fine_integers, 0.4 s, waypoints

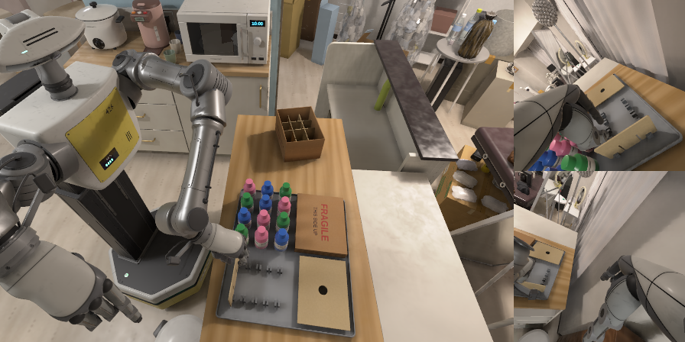R 474 -407 430, 0 0 -100, 98 -20 0, 71, tips 9 -10 133, 17 108 136, 6 47 81, -11 43 72. L 591 -196 140, 10 3 -99, -98 -17 -10, 5, tips 16 -36 134, 17 -66 136, 7 -47 80, -11 -43 71. Base. Camera 737 -447 900, -19 59 -78, 95 30 0
47402,-40732,43043,24348,19844,33,7141,874,-1015,13300,1670,10772,13564,650,4720,8062,-1065,4316,7165,59105,-19638,13967,-23420,19640,-832,455,1610,-3561,13404,1706,-6580,13587,678,-4691,8000,-1058,-4349,7123,0,0,0

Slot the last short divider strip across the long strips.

47433,-40780,43008,24355,19855,50,7191,878,-985,13311,1716,11231,13437,621,4735,8139,-1067,4316,7155,59114,-21464,11649,-23426,19641,-1029,508,1574,-3517,13420,1652,-6613,13589,689,-4700,7992,-1056,-4349,7132,2,-4,3
